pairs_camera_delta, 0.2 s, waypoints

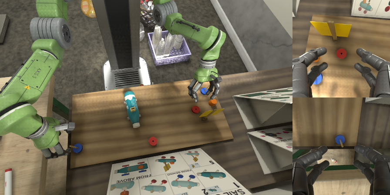R -307 161 542, -3 50 86, 24 84 -48, 55, tips 18 -36 147, 18 35 147, -18 35 147, -18 -35 147. L 261 -6 685, 8 82 57, -97 19 -13, 60, tips 18 38 147, 18 -38 147, -18 -38 147, -18 38 147. Base. Camera 740, 5 -41 -91

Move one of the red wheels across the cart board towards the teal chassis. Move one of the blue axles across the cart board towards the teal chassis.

R: position x=-1 y=+9 z=+20 grip=+1 thumb thumb_x=+0 thumb_y=+1 thumb_z=-1 index index_x=+0 index_y=+0 index_z=+0 middle middle_x=+0 middle_y=+0 middle_z=+0 ring ring_x=+0 ring_y=+0 ring_z=+0 | L: position x=-1 y=+8 z=+20 grip=+1 thumb thumb_x=+0 thumb_y=+0 thumb_z=+0 index index_x=+0 index_y=+0 index_z=+0 middle middle_x=+0 middle_y=+0 middle_z=+0 ring ring_x=+0 ring_y=+0 ring_z=+0 | base forward=+0 left=+0 turn_left=+0.0
